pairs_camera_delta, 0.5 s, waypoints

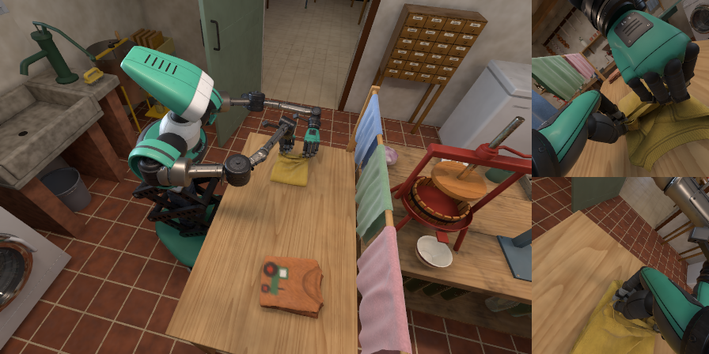R 82 -135 1265, -10 81 58, 20 -55 81, 0, tips 13 38 125, 21 49 125, 3 50 125, -12 47 122, -27 49 109. L 201 -112 1251, -13 89 43, 18 -40 90, 0, tips 15 -38 125, 21 -51 126, 4 -50 126, -12 -47 122, -28 -49 109. Base. Camera 1732, 5 -64 -76

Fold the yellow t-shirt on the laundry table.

R: position x=+0 y=+7 z=+14 rotation rx=-0.5 ry=+0.2 rz=-0.2 thumb thumb_x=+5 thumb_y=+33 thumb_z=-16 index index_x=-3 index_y=-19 index_z=-9 middle middle_x=+2 middle_y=-9 middle_z=-5 ring ring_x=+0 ring_y=+0 ring_z=+0 little little_x=+0 little_y=+0 little_z=+0 | L: position x=+0 y=+7 z=+15 rotation rx=-0.1 ry=-0.3 rz=+0.2 thumb thumb_x=+4 thumb_y=-32 thumb_z=-16 index index_x=-2 index_y=+20 index_z=-9 middle middle_x=+1 middle_y=+9 middle_z=-5 ring ring_x=+0 ring_y=-1 ring_z=+0 little little_x=+0 little_y=+0 little_z=+0 | base forward=+0 left=+0 turn_left=+0.0
